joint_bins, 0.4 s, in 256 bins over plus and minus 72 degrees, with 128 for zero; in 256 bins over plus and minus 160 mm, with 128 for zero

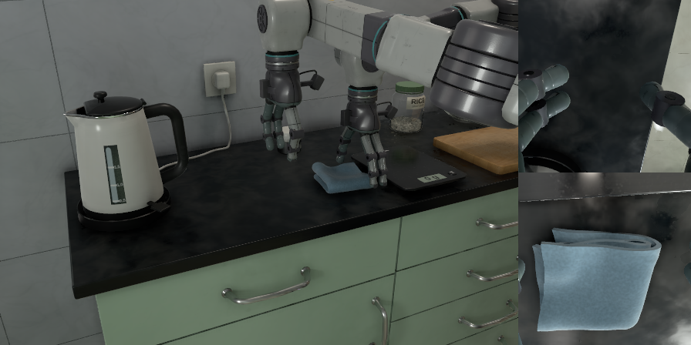R joints 126 45 -116 87 -75 79 83, 627 -227 37, -1 1 -100, -71 71 1, 126, tips 0 -74 146, 12 73 147, -12 73 146. L joints 119 -14 -97 35 105 -95 3, 741 -68 127, -1 0 -100, -70 71 1, 55, tips 0 37 145, 12 -36 147, -12 -36 147. Torso joints 133. Camera 459 710 437, 36 -84 -40, -92 -38 -3

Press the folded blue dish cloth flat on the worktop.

135 128 132 124 132 138 125 255 128 128 128 128 128 128 128 128 128 128 128 128 128 128 128 128 113 128 128 128 128 128 128 128 128 128 128
